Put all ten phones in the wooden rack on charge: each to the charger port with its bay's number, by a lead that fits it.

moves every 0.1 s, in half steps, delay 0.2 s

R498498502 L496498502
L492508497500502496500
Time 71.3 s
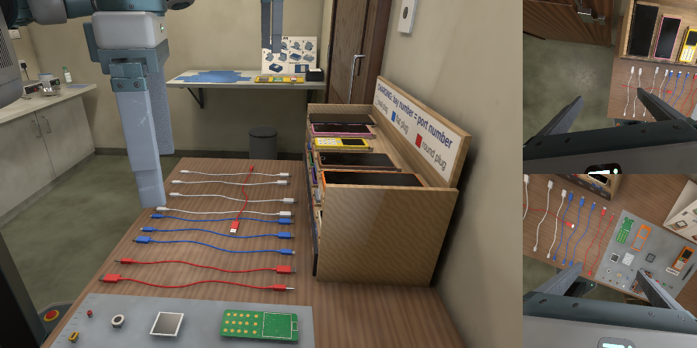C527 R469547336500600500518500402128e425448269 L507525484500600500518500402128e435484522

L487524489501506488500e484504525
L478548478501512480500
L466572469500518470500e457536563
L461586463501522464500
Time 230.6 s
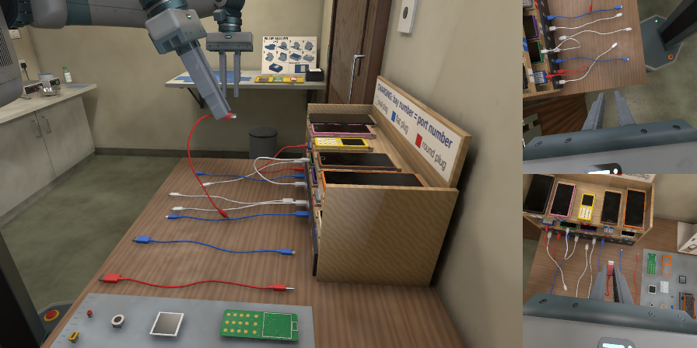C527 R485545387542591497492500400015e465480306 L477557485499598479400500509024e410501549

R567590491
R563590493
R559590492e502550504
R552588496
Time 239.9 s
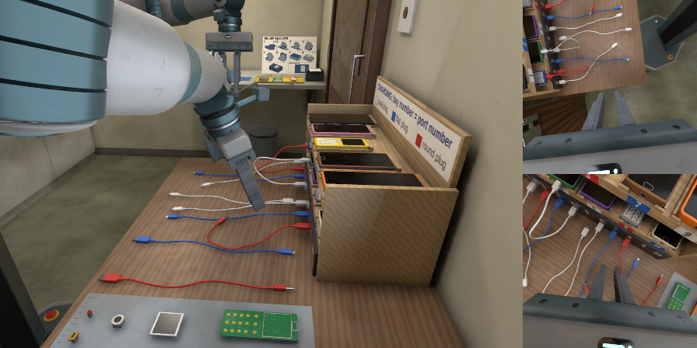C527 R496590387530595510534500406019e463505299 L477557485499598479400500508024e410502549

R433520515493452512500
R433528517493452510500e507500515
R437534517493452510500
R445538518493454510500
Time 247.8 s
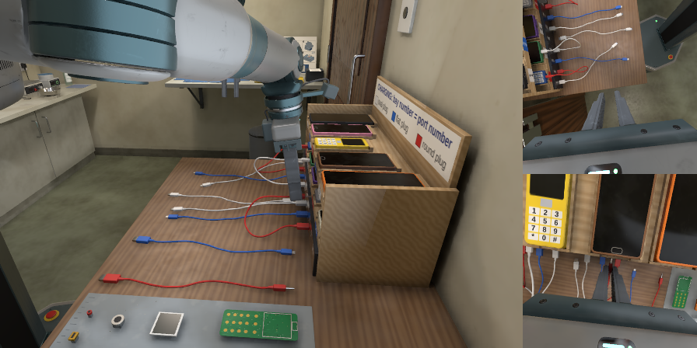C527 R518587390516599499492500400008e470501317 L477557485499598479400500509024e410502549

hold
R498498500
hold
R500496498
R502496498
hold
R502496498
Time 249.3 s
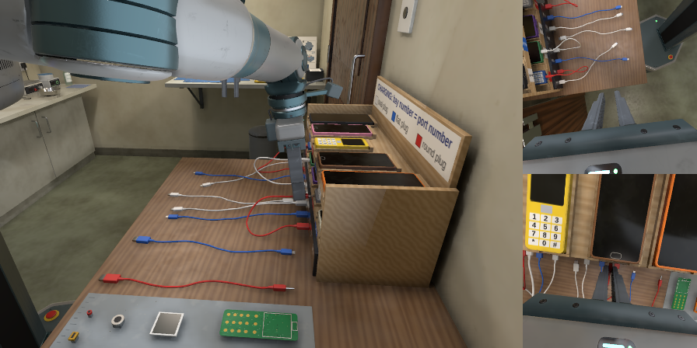C527 R520587390516599499492500400008e470501317 L477557485499598479400500509024e410502549

R502498500
R502498498
R504498498
hold
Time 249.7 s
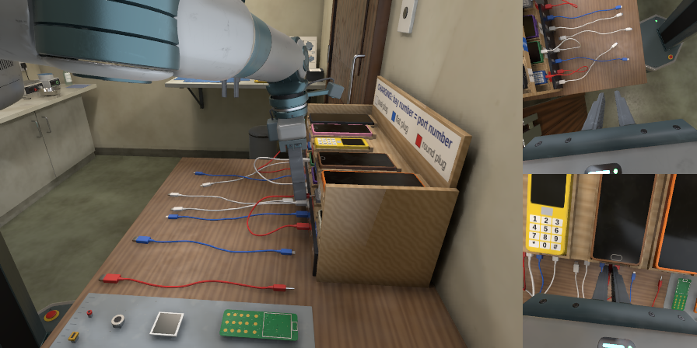C527 R520587390516599498492500400008e470501318 L477557485499598479400500509024e410502549

R504498498
hold
R504498498
hold
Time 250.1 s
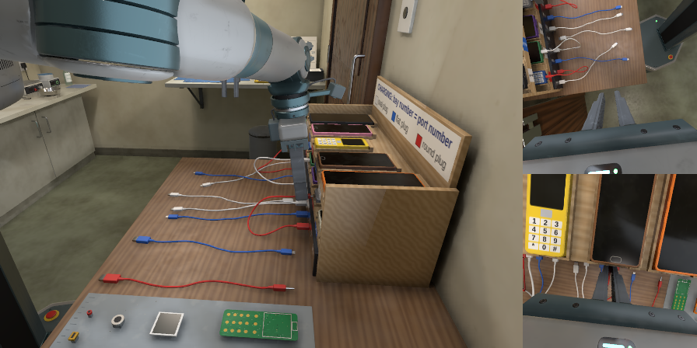C527 R521587390516599499492500400008e470502318 L477557485499598479400500509024e410502549

R504498498
hold
R504498498
hold
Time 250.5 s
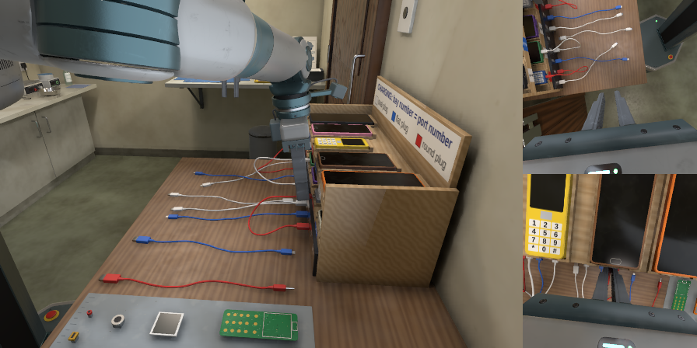C527 R522587390516599499492500400008e470502318 L477557485499598479400500509024e410502549

R504498498
R504498498
R504496498
R506498498
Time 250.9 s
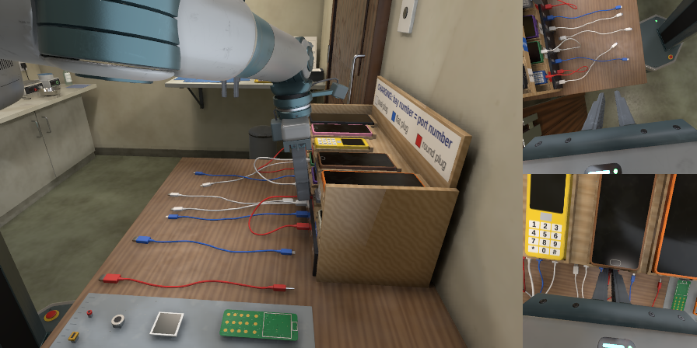C527 R522587390515599499492500400008e470502318 L477557485499598479400500509024e410502549

hold
R508498499
hold
R508498499
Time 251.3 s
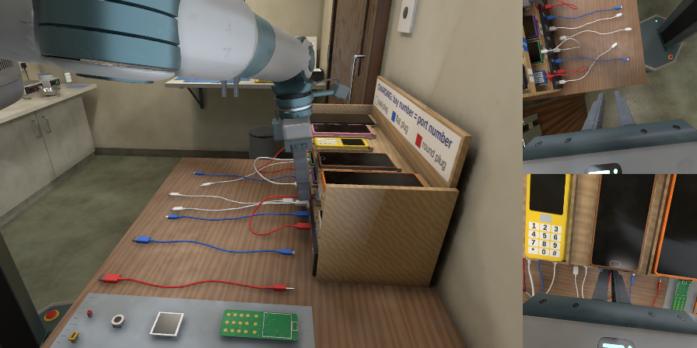C527 R522587390515599499492500400008e470502319 L477557485499598479400500509024e410502549

R508498499
R508498499
hold
R506498498
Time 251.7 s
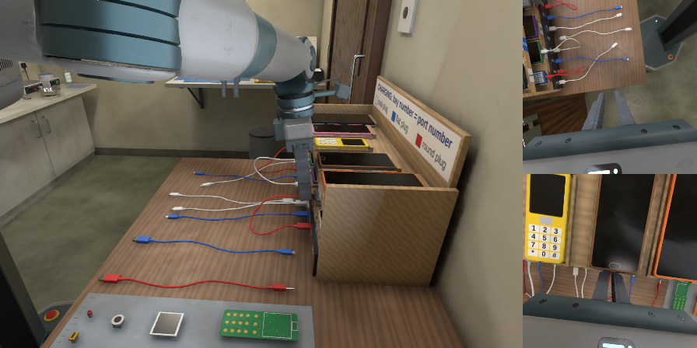C527 R523587390515599498492500400008e470502319 L477557485499598479400500509024e410502549

R506498498
R508498499
R508498497
R510498497
hold
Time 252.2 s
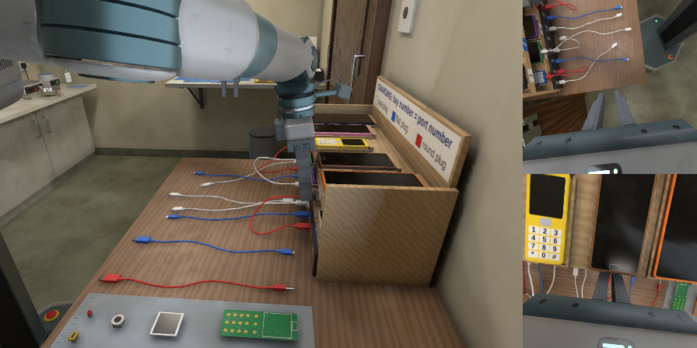C527 R523587390515599498492500400008e471502319 L477557485499598479400500509024e410502549

R500500498500500500500
hold
hold
hold
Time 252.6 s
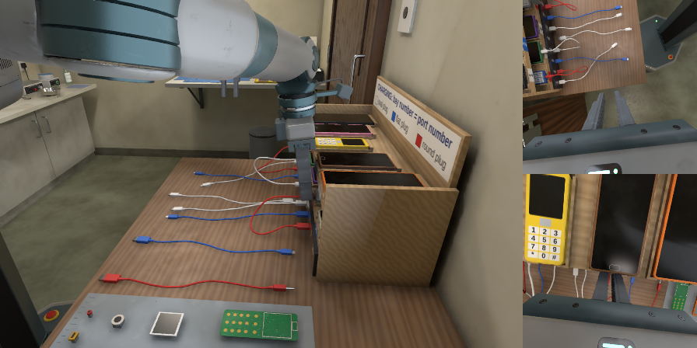C527 R523587390514599499492500400008e471502319 L477557485499598479400500508024e410502549

hold
hold
R498500498
R496498498
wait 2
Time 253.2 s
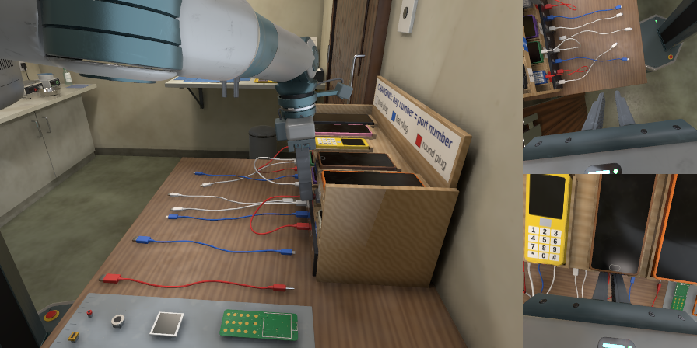C527 R523587390514599498492500400008e471502319 L477557485499598479400500509024e410502549

hold
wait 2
R496498500
hold
hold
